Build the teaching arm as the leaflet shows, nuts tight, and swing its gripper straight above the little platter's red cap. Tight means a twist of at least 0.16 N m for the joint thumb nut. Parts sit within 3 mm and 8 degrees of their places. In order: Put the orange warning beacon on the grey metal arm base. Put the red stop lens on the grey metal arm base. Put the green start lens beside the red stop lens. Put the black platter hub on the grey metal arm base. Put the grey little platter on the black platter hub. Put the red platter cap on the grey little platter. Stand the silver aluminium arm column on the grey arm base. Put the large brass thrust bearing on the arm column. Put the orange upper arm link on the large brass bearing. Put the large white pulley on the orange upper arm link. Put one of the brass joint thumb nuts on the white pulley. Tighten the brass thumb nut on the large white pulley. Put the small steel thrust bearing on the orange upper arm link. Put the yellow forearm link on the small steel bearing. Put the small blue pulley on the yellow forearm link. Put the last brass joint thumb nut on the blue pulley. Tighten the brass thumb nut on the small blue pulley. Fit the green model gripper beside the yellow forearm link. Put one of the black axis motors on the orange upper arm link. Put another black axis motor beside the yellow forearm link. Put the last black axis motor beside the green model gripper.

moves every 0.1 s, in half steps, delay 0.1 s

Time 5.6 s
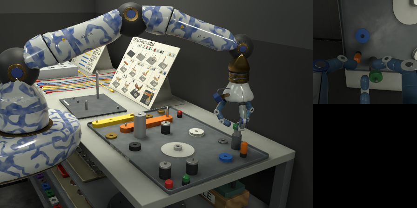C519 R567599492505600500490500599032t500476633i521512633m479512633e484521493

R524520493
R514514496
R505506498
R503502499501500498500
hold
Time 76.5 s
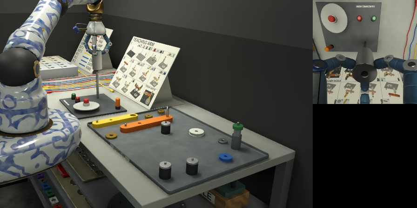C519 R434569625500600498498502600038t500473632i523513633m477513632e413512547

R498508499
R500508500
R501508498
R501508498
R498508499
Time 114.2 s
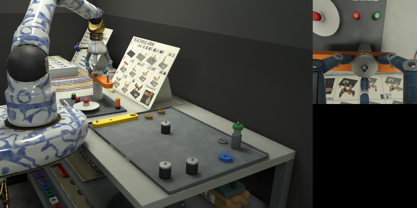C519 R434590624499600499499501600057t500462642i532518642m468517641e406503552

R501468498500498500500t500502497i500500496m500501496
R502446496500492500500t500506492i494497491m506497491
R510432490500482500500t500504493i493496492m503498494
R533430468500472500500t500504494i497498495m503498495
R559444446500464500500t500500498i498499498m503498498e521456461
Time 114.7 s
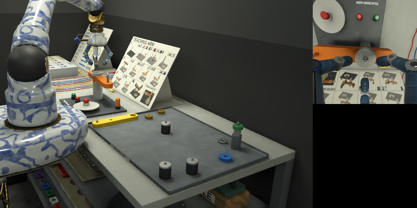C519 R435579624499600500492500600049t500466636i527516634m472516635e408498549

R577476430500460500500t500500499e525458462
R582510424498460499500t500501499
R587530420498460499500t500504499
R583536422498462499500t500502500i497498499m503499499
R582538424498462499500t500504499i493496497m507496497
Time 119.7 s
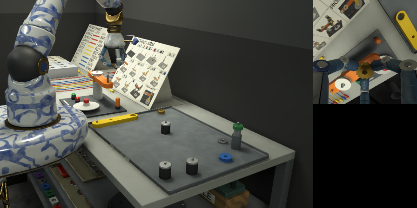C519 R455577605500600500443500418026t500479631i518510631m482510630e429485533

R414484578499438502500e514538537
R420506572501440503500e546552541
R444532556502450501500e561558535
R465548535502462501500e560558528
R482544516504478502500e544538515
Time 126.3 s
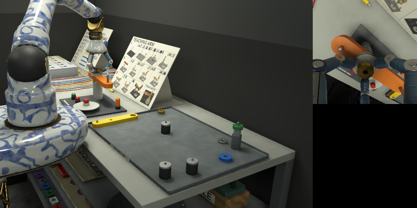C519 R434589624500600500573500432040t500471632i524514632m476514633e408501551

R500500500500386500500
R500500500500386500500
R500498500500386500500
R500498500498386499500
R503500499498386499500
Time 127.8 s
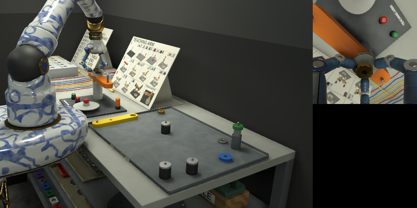C519 R434589624500600500422500562041t500471632i524514632m476514633e428499548

R501500498498386499500
R501500498498386499500
R500500500500386500500
R500500500500388500500
R500500500500388500500
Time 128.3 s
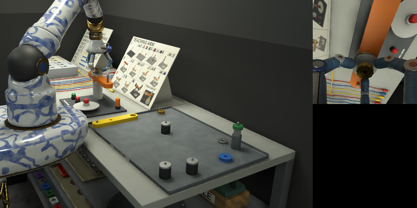C519 R434589624500600500408500460041t500471632i524514632m476514633e435501547

R500498500500386500500
R500500500500390500500
R500500500500400500500t500503500i498499500m502499500
R500500500500434500500t500509500i493496500m507496500
R501500498500472500500t500509500i492496500m508495500
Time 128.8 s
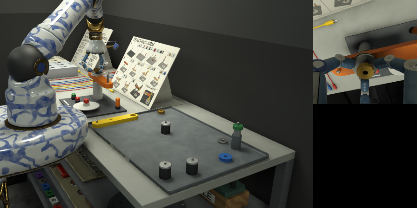C519 R434589624500600500487500401040t500472632i524514632m476514633e441503546

Rt500502499i496498498m504498498
Rt500504497i493496495m508496495
Rt500508494i488493491m512493491
Ri488493492
Rm512494492
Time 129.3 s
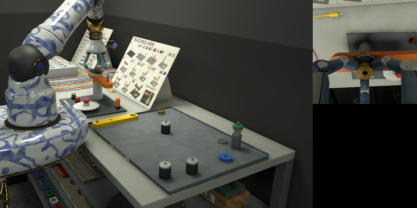C519 R434589624500600500499500400027t500479631i519510631m481511632e442504546

hold
R498496499
R498494499
hold
hold
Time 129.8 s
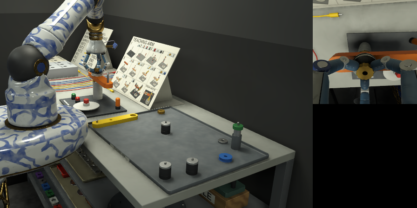C519 R434589624500600500499500400026t500479631i519510631m481511631e442504546

R500494500500546500500
R500494500500594500500
R500494500500612500500
R500494500502614501500e470484502
R500494500502616501500
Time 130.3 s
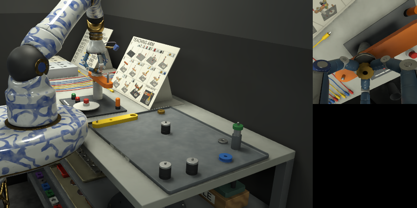C519 R434589624500600500438500422026t500479631i519509631m482511631e439502547

R498494499500616500500m510492493
R500494500500616500500
R500494500500614500500
R500494500500614500500
R500494500500614500500
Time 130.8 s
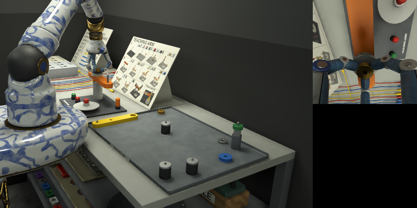C519 R434589624500600500402500518026t500479631i519509631m482511631e432500547

R498494499500614500500i487496493m509492493
R498494499500614500500
R498494499500614500500
R500496500500614500500
R500496500500614500500
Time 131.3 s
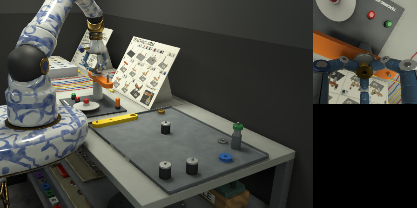C519 R434589624500600500469500595026t500479631i518509631m481510632e425499548

R500494500500614500500
R498494499500614500500
R498494499501614498500
R498496499501614498500
R498494499500614500500e469502503
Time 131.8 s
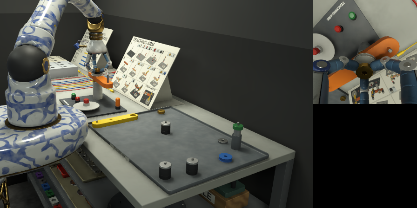C519 R434589624500600500569500572026t500479631i518510631m481510632e419499549

R498494499500614500500i490495493m512494492
R498496499500616500500
R498494499501614498500
R498494499501614498500
R498494499501614498500
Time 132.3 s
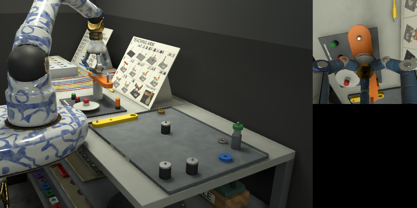C519 R434589624500600499599500484026t500479631i518510632m481511632e411500551

R498496499500614500500i489494492m511492491
R498496499500614500500i488494492
R498494499501614498500
R498494499501612498500m510492492
R498494499500602500500t500505497i491496494m508494494
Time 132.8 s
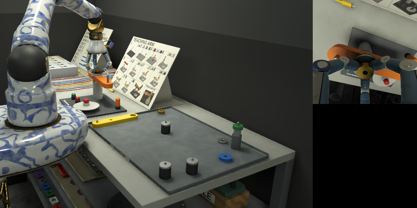C519 R434589624500600500523500403026t500479631i519510632m482511632e405502552

R498494499500564500500t500502499i497498498m503498498
R498494499500528500500t500499500i500501500m499500500
Rt500499500i500501500m499500500
Rt500498499i500501499m498501500
Rt500498499i501501499m498501500
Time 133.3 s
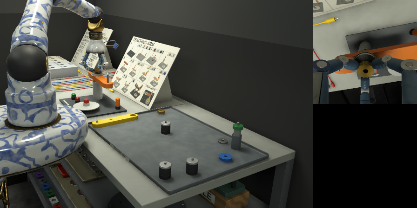C519 R434588624500600500482500402030t500478632i521511633m481511632e403503553

Rt500495500i503502499m496503500
Rt500495501i504503500m496502500
Ri502502500
R501502498i501501501m498501501
Rt500499501
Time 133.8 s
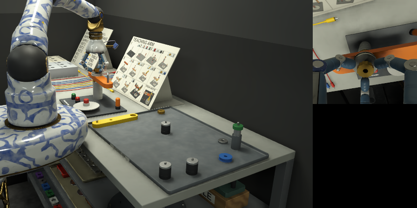C519 R434588624500600500483500402039t500472632i525514632m477514632e403503553

R501502498
Rm499500500
hold
hold
R500498500500452500500e503500499
R500498500500404500500
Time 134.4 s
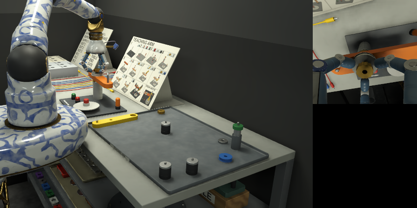C519 R434589624500600500483500402041t500471633i525514633m475514633e403503553

R500500500500388500500
R502498501500386500500
R500498500500386500500
R500500500500386500500
R501500498500386500500
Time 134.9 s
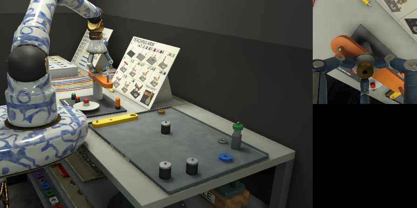C519 R434589624500600500573500431041t500471633i525514633m475514633e408501551

R503498499500386500500
R500498500500386500500
R500498500500388500500
R500500500499386502500
R500500500497384501500
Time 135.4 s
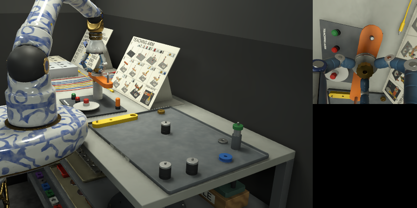C519 R434589624500600500595500531041t500471633i525514633m475514633e415499550

R500500500500386500500
R501500498500388500500
R501498498500386500500
R502498501500386500500e519500499
R500500500500388500500
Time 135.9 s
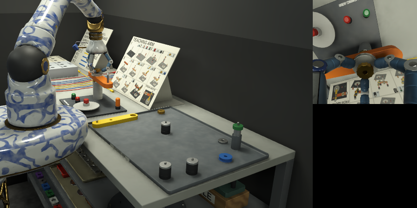C519 R434589624500600500528500596041t500471633i525514633m475514633e422498548

R500500500498388499500
R500500500498386499500
R500500500500384500500
R500500500499386502500
R501498498498386499500
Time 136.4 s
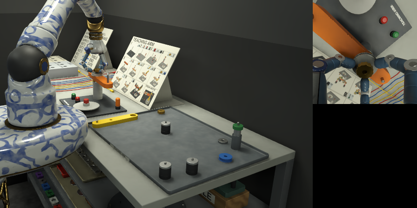C519 R434589624500600500422500562041t500471633i525514633m475514633e428499548

R501500498500386500500
R500498500500386500500
R500500500500386500500
R500500500500386500500
R501500498500386500500
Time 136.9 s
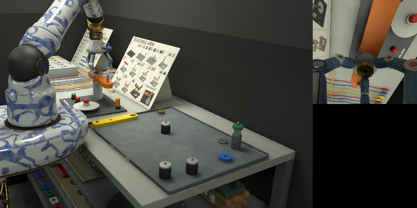C519 R434589624500600500408500460041t500471633i525514633m475514633e435501547

R500498500500386500500
R500500500500390500500
R500500500500400500500t500504500i497499500m503499500
R500500500500434500500t500509500i492496500m507496500
R501500498500472500500t500512500i490494500m511494500
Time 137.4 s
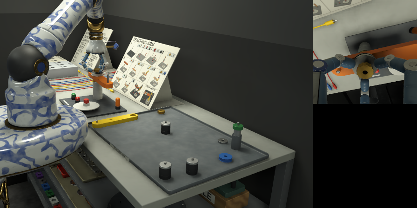C519 R434589624500600500478500402041t500471633i525514633m475514633e441503546

Rt500502499i496498498m504498498
Rt500503496i493496494m507496494
Rt500508493i488493490m512493490
R500498500m513493491
Ri489494493
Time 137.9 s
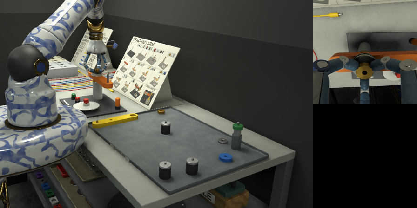C519 R434589624500600500499500400027t500479631i518510631m481511632e442504546

Rt500506497i491495495m510495494
R498494499t500504498i494497497m508496496
R497492501i493497496
Rm508496495
Ri492496494m509495494
Rt500506496i491494493m510494493
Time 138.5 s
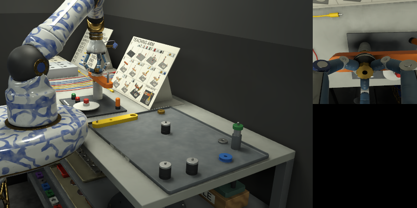C519 R434589624500600500499500400027t500479632i518511632m481511632e442504546

Rt500507495i489494492m512493492
R500494500500520500500t500508495i489493492
R500494500500566500500
R500494500500602500500
R500494500500614500500t500507496i488495492m511492492
R500494500501616498500
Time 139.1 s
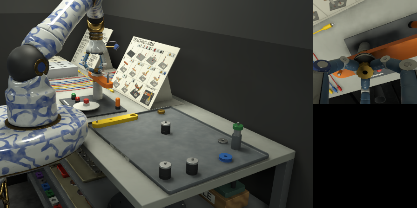C519 R434589624500600500458500409026t500479631i519509632m482512632e440503546

R500494500501614498500m510492492
R500494500500614500500
R500494500500614500500e469490503
R500494500500616500500
R500494500500616500500
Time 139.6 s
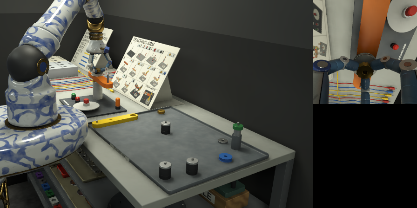C519 R434589624500600500401500483026t500479632i519509632m482511632e433500547

R500494500500614500500
R500494500500616500500
R500494500500616500500
R500494500501616498500
R500494500501612498500
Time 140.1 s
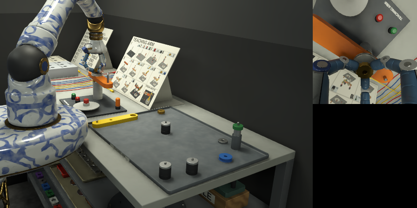C519 R434589624500600499439500579026t500479632i519509631m482511632e426499548

R500494500502614501500i487496492m510491492
R500494500502614501500
R498494499500614500500
R498494499500614500500
R498494499500614500500
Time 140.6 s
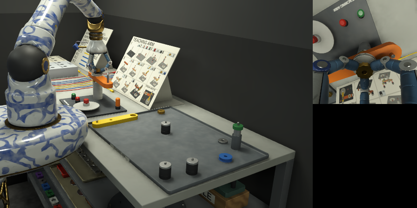C519 R434589624500600500550500586026t500479632i518510631m481510632e420499549

R498494499500616500500t500508495i489495493e469504503
R498494499501614498500
R498494499501616498500
R498494499500616500500
R498494499500614500500
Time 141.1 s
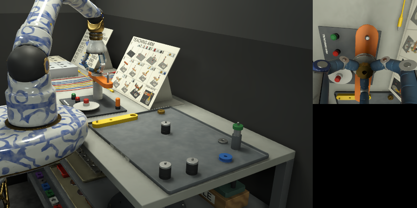C519 R434589624500600500600500497026t500479632i518510631m481510632e412500550

R498494499501614498500
R498494499501614498500
R498494499500614500500
R498494499500614500500
R496494498501610498500
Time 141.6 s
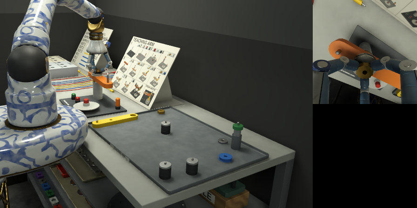C519 R434589624499600500545500411026t500479632i518510632m481510632e407502552

R496494498501588498500t500504497i494497496m506495495
R497494501500550500500t500501500i499500500m501499500
R497494501500518500500t500499500i500501500m499500500
Rt500498500i500501499m498501500
Rt500497500i500501499m498501500
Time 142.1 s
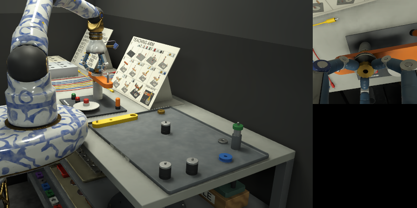C519 R434588624500600500482500402029t500478632i521511633m481511632e403503552

Rt500497500i500501499m497502500
Rt500495500i503502499m496503500
R501500498i504502499
Ri503502500
R502502496t500499501
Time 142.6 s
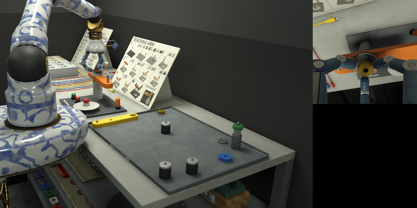C519 R434588624500600500483500402038t500473632i523513632m477513632e403503552

hold
R501502498
hold
hold
R500498500500452500500
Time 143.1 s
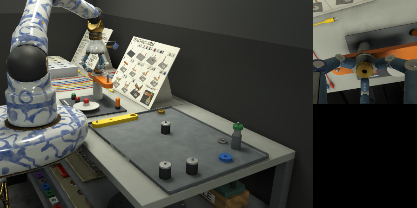C519 R434589624500600500483500402041t500472633i525514632m476514632e403503552

R500498500500404500500e514494499
R500498500500386500500
R500500500498386499500
R500500500498386499500
R502498501500386500500
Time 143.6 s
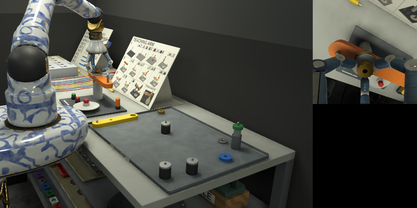C519 R434589624500600500548500412041t500472633i525515632m476514632e406502551

R501498498499386502500
R501500498499386502500
R500500500500388500500
R500498500500388500500
R500498500500384500500
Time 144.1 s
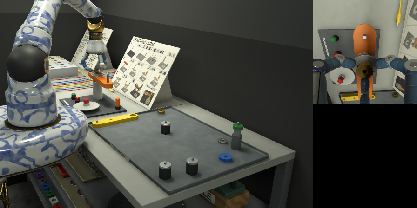C519 R434589624500600500599500510041t500472633i525515632m476514632e413499550

R502500501500384500500
R500500500499386502500
R500498500497386501500
R501500498498386499500
R501500498500386500500
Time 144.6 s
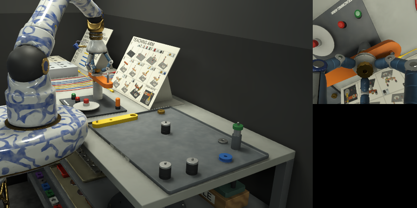C519 R434589624500600500538500592041t500472633i525515632m476514632e421499549

R500498500500386500500e518500496
R500498500500386500500
R500500500500384500500
R500500500500386500500
R500500500498388499500
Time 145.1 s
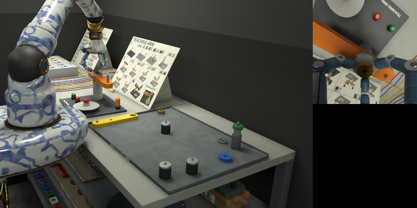C519 R434589624500600500436500577041t500472633i525515632m476514632e427499547

R500500500498386499500
R501500498499386502500
R501500498499386502500
R500500500500386500500
R500500500500386500500
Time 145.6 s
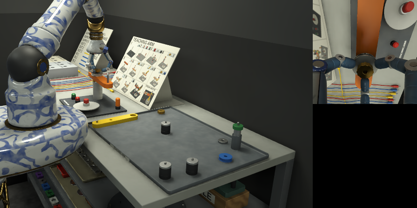C519 R434589624500600500402500481041t500472633i525515632m476514632e434500547

R500498500500386500500
R500498500500388500500
R500500500500390500500
R501500498500398500500t500504499i498499500m502499500
R500500500500434500500t500509499i493496500m507496500
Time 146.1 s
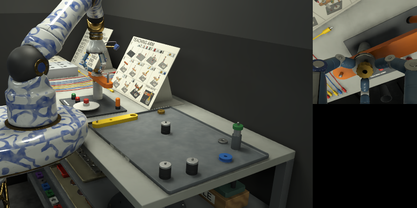C519 R434589624500600499469499405041t500472633i525515632m476514632e440503546

R500500500500472500500t500511500i490494500m510494500
Rt500501500i498498500m502499500
Rt500500498i499499498m503498497
Rt500504495i494496494m508495493
Rt500507495i491495493m511494492
